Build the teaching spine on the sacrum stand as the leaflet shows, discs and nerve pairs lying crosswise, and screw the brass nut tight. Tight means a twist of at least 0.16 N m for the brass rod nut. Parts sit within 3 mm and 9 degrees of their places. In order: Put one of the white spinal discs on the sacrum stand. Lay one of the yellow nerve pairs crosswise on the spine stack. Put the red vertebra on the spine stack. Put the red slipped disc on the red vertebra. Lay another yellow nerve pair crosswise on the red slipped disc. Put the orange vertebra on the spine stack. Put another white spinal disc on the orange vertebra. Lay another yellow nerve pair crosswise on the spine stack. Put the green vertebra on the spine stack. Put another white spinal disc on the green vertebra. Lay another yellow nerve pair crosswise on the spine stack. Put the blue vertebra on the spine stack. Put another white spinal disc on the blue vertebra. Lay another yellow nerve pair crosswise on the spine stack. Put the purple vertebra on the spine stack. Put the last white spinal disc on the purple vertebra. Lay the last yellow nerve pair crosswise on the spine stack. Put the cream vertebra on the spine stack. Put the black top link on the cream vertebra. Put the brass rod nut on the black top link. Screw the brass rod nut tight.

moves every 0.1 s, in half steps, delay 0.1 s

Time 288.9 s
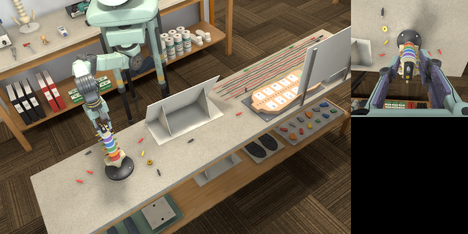C545 R396735472500600500419500442038e369707552

hold
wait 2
B500502500
B501508500
B502517500
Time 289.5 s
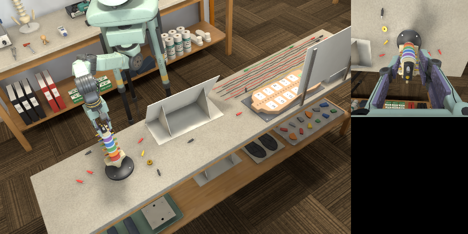C545 R396735472500600500419500442038e370707552

B503526499
B504533499
B505535499
B505535500
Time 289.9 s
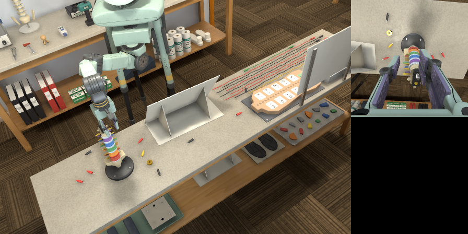C545 R408735471500600500419500442038e382707550

R500500500 B504533499
B504529499
B503522500
B502513500
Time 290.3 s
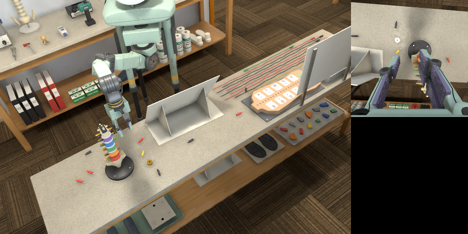C545 R421735470500600500419500442038e395707549

hold
hold
hold
hold
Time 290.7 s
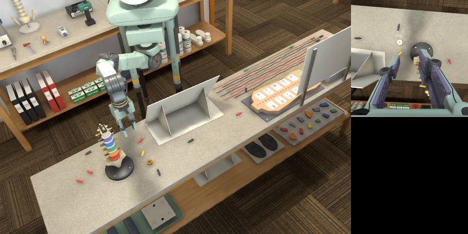C545 R423735469500600500419500442038e396707549

hold
hold
R501516504
R504536509500498500504
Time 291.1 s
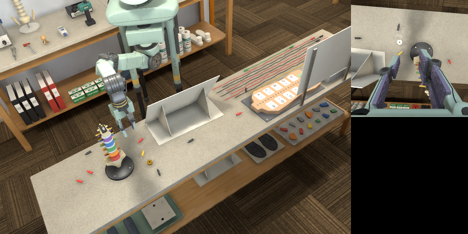C545 R423735469500600500419500442038e395707549

R507566513
R510588518500498500500
R511598522
R511598522500496498500
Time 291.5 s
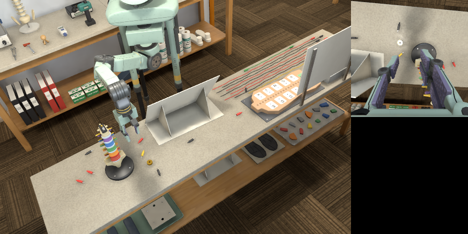C545 R425751473499600500419499441042e385713552

R511598522
R513602522502496500500
R513600522502496500503
R511602522
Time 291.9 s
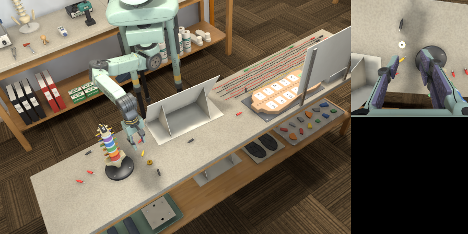C545 R427773477500600500421500438042e378722553

R511600522500498500500
R511598522500496500496
R510586518
R507570515
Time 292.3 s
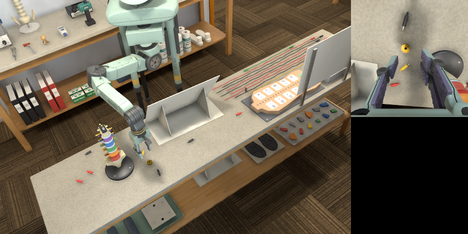C545 R430795482499600500422500437042e374731553

R504544511
R503522505500498498500
hold
R500502500500500500500
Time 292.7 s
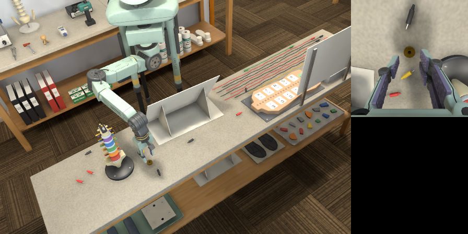C545 R431803484500600500423500436041e373734553

hold
hold
R498516500500498500500
R498534500500496500500
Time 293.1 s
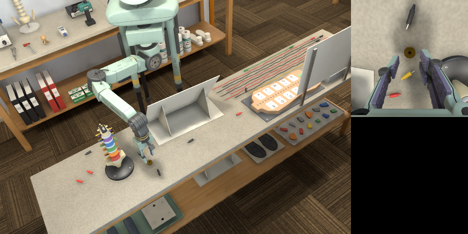C545 R431804484500600500423500436041e373734553

R498546500500496500500
R500546500
R500534500
R500522500
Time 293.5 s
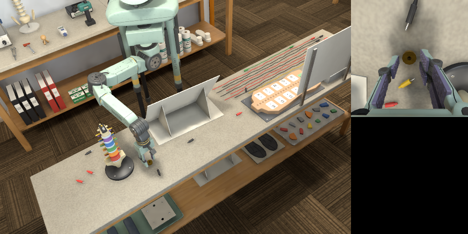C545 R430813484500600500424500434041e373739552

hold
hold
R500500500500498500484
hold
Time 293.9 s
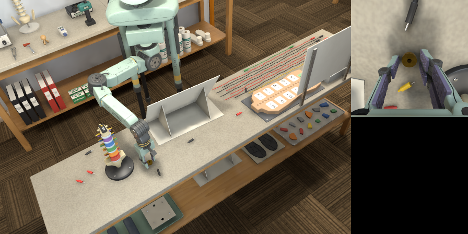C545 R430815484500600500425500434039e373739552

R500500500500500500500
hold
hold
hold
R500482500500500500496
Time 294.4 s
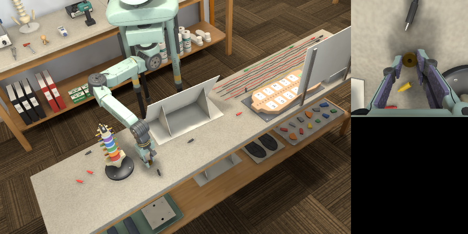C545 R430815484500600500425500434028e373739552

R500462500
R495432495
R487408488500502500500
R480400482500504500500
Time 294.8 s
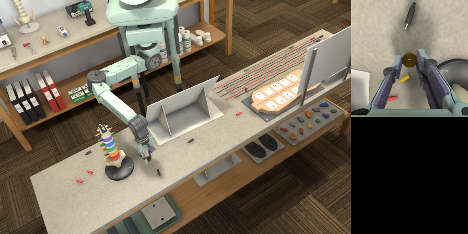C545 R429801483500600500424500434028e373733554

R474398475500504500500
R472398471500504500500
R472402473500504502500
R472400473500504502500
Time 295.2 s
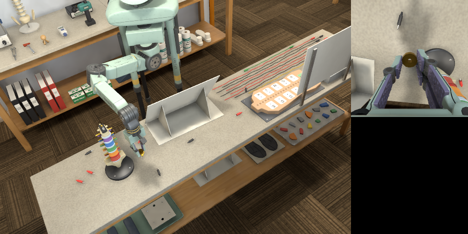C545 R423779477500600500422500437028e376723554

R472400473500504500500
R468400474500504500500
R465404478500504500500
R460404484500504500500
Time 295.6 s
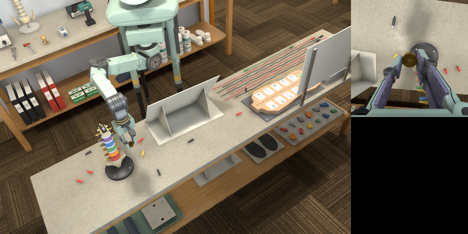C545 R416757472501600500421500439028e382716553

R451404489500506502500
R443412501
R435420511500504502500
R431436522500504500500
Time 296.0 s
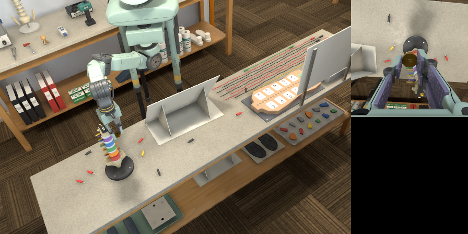C545 R404738472500600500418500442028e386708554

R433456530498504500500
R443484532
R461504530
R481514518
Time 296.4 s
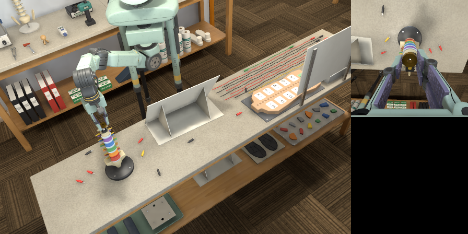C545 R392733479500600499417499444028e379706562

R495512505
R500510500
R500508500
R498508500
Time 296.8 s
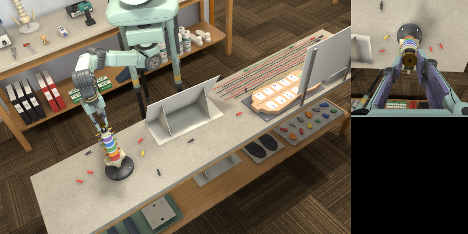C545 R392735480500600500417500444028e378707563

R500508500
R500506500
hold
R500500500
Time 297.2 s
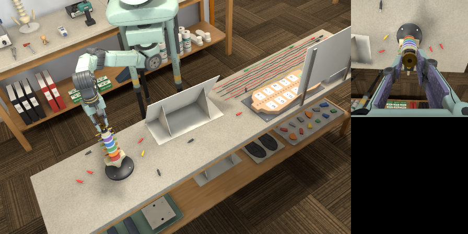C545 R391736480500600499417500444028e377707563

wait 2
R500506500
R500510500500502500500
R500510500
R500508502
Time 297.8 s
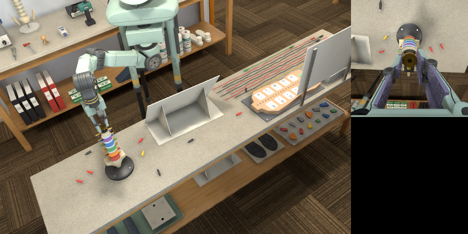C545 R392738479500600499417500444028e376708563

R498506502
R498504500500506500500
R500504500502542500500
R500504500502582500500
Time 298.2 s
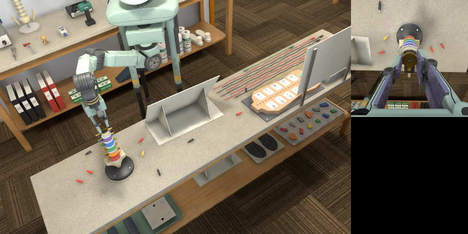C545 R392738480500600500411500455028e376708564

R500504500500602500500
R500504500500608500500
R500502498502606500500e504500497
R500502498502604500500
